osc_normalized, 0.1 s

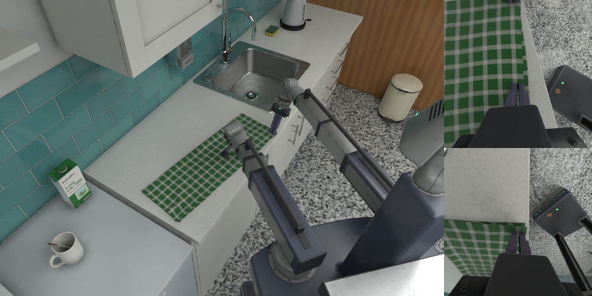R 707 -1 17, -22 29 -93, -81 -59 0, 4. L 590 170 16, 21 -29 -93, -81 -59 0, 4. Camera -328 482 1123, 66 -15 -74, -22 -98 0

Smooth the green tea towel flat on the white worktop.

[0.026, -0.028, 0.006, 0.000, 0.000, 0.000, 0.82, 0.000, 0.000, 0.000, 0.000, 0.000, 0.000, 0.82]
